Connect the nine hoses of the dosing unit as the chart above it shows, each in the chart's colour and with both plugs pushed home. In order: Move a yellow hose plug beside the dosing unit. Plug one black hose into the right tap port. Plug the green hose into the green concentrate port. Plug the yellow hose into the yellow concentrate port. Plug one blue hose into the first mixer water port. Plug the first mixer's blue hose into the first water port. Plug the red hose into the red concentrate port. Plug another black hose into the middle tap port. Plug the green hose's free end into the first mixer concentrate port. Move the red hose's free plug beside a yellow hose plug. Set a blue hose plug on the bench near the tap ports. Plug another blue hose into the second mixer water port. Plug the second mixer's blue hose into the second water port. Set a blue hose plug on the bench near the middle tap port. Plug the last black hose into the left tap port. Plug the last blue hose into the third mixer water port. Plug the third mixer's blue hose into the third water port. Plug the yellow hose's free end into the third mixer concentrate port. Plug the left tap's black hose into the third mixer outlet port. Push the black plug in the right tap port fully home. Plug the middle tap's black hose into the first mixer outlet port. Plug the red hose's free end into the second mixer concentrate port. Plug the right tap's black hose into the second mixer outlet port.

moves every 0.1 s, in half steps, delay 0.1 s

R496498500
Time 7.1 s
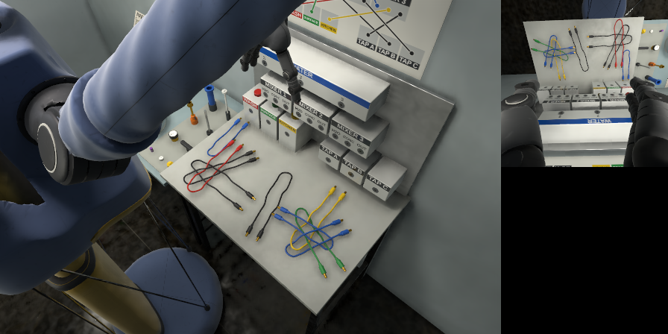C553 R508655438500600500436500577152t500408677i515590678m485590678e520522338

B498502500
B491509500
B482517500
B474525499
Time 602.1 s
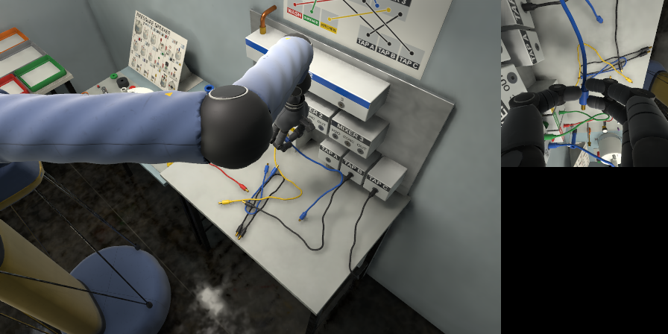C553 R521724441495600508418500442006t500484659i515510661m485515660e488596342

hold
hold
hold
hold
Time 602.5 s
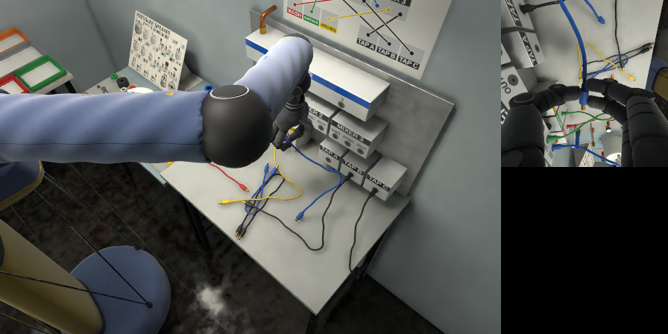C553 R522724442495600507416500445006t500484659i515510661m485515660e488596342

hold
hold
hold
hold
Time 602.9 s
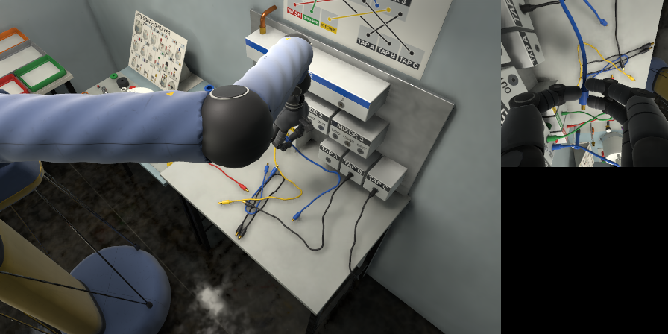C553 R522724442495600508416500445006t500484659i515510661m485515660e488596342

hold
hold
hold
hold
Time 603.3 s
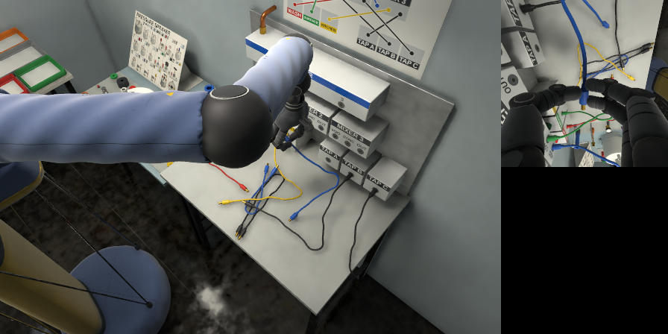C553 R522724442495600508416500445006t500484659i515510661m485515660e488596342

hold
hold
hold
hold
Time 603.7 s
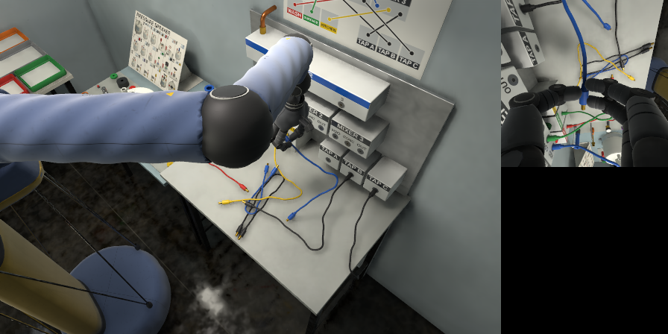C553 R522724442495600508416500445006t500484659i515510661m485515660e488596342

hold
hold
hold
hold
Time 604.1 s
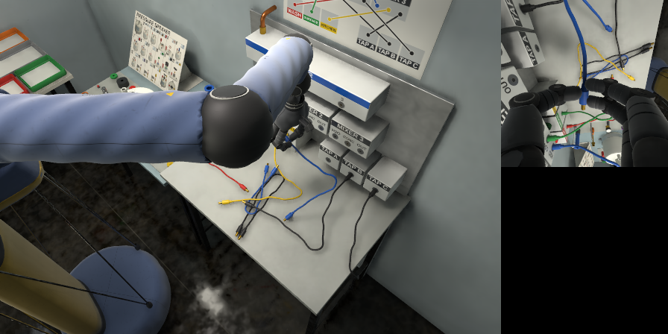C553 R522724442495600508416500445006t500484659i515510661m485515660e488596342

hold
hold
hold
hold
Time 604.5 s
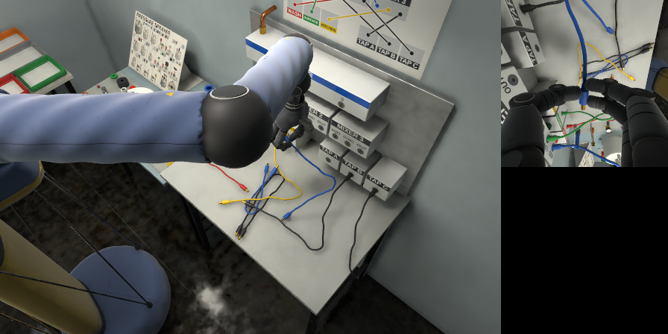C553 R522724442495600508416500445006t500484659i515510661m485515660e488596342

R500504498500502500500
R506514494500504500500
R512526488500506500500
R514532486500508500500
